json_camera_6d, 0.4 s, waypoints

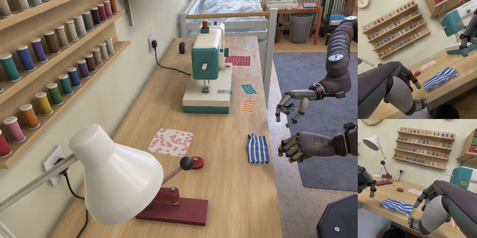R 385 8 1038, -49 87 12, -87 -47 -12, 12, tips 15 22 140, 15 62 141, 6 35 80, -9 32 70, -22 32 63. L 349 121 913, -41 55 72, 87 48 13, 11, tips 15 -23 140, 15 -62 141, 6 -35 80, -9 -32 70, -22 -32 62. Camera 674, -8 -83 -55
{"right": {"position": [0.385, 0.008, 1.038], "rotation": [0.053, 0.163, -0.985, -0.872, -0.474, -0.125], "gripper": 0.012, "thumb": [0.015, 0.022, 0.140], "index": [0.015, 0.062, 0.141], "middle": [0.006, 0.035, 0.080], "ring": [-0.009, 0.032, 0.070], "little": [-0.022, 0.032, 0.063]}, "left": {"position": [0.349, 0.121, 0.913], "rotation": [0.272, -0.682, 0.679, 0.869, 0.477, 0.131], "gripper": 0.011, "thumb": [0.015, -0.023, 0.140], "index": [0.015, -0.062, 0.141], "middle": [0.006, -0.035, 0.080], "ring": [-0.009, -0.032, 0.070], "little": [-0.022, -0.032, 0.062]}}

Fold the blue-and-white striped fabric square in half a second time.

{"right": {"position": [0.383, 0.004, 1.045], "rotation": [0.061, 0.194, -0.979, -0.859, -0.489, -0.151], "gripper": 0.012, "thumb": [0.015, 0.021, 0.140], "index": [0.015, 0.063, 0.141], "middle": [0.006, 0.035, 0.080], "ring": [-0.009, 0.032, 0.071], "little": [-0.023, 0.032, 0.062]}, "left": {"position": [0.340, 0.109, 0.907], "rotation": [0.275, -0.683, 0.677, 0.868, 0.479, 0.130], "gripper": 0.026, "thumb": [0.015, -0.008, 0.140], "index": [0.015, -0.077, 0.141], "middle": [0.006, -0.035, 0.079], "ring": [-0.009, -0.032, 0.070], "little": [-0.022, -0.032, 0.062]}}
